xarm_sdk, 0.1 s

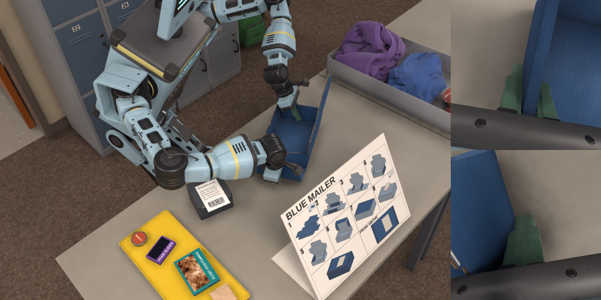R 563 -208 28, -2 26 -97, 5 -96 -26, 0. L 544 122 24, 43 3 -90, 5 -100 -1, 9. Base. Camera 881 -1135 1188, -33 61 -72, 92 39 -9
right.set_servo_cartesian([563.3, -207.6, 27.6, -164.9, 0.5, 3.0])
right.set_gripper_position(0)
left.set_servo_cartesian([543.9, 121.8, 24.1, -179.6, -25.8, 2.7])
left.set_gripper_position(72)
base.move(0.0, 0.0, 0.0)

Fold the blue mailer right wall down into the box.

right.set_servo_cartesian([564.1, -201.3, 37.8, -156.8, 0.6, 3.1])
left.set_servo_cartesian([543.3, 121.2, 14.7, -179.6, -25.8, 2.6])
left.set_gripper_position(51)
